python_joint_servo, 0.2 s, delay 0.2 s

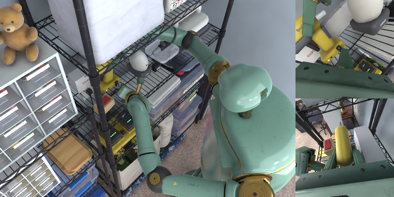R joints 51 71 -20 97 -94 73 -52, 567 -369 1102, 61 60 -51, 70 -71 1, 40. L joints 78 -15 -76 73 -147 45 -38, 490 -319 1018, 32 -85 -42, -75 4 -66, 0. Torso joints 285. Camera 422 484 2004, -3 -60 -80, -100 3 1
right.servo_j([0.887, 1.233, -0.347, 1.696, -1.640, 1.270, -0.902])
right.gripper.move(0.040)
left.servo_j([1.361, -0.255, -1.323, 1.266, -2.560, 0.778, -0.656])
left.gripper.move(0.000)
torso.move(0.285)

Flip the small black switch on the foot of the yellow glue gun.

right.servo_j([0.885, 1.233, -0.347, 1.698, -1.640, 1.269, -0.899])
right.gripper.move(0.030)
left.servo_j([1.361, -0.193, -1.323, 1.391, -2.607, 0.835, -0.610])
